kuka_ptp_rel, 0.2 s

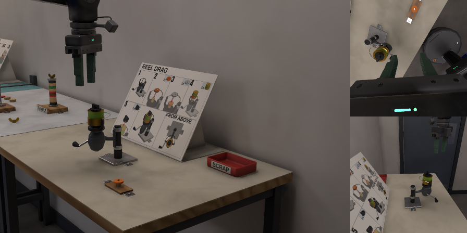R joints -21 30 68 0 82 61, 574 123 281, 0 0 -100, -65 -76 0, 48. Torso joints 488. Camera 364 -1087 469, 35 91 -23, 93 -36 1

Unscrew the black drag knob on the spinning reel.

PTP_REL {A1 -1.77, A2 2.20, A3 -1.70, A4 0.07, A5 -0.32, A6 7.18}
GRIP(43.2)
